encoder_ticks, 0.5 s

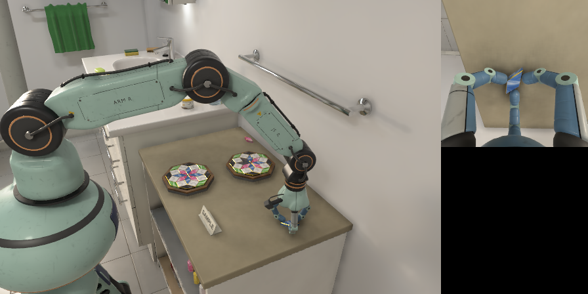R joints 15 68 68 2 40 -79, 591 -163 4, 0 0 -100, 47 88 0, 29, tips 0 -22 133, 20 11 132, -20 11 132. Torso joints 319. Base. Camera 73 -761 732, 37 78 -51, 90 -43 -1
2220,2823,2818,2072,2504,1152,29,0,-22,133,20,11,132,-20,11,132,319,0,0,2048

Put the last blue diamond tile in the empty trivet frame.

2220,2823,2818,2072,2503,1152,8,0,-17,130,12,6,129,-11,7,129,319,0,0,2048
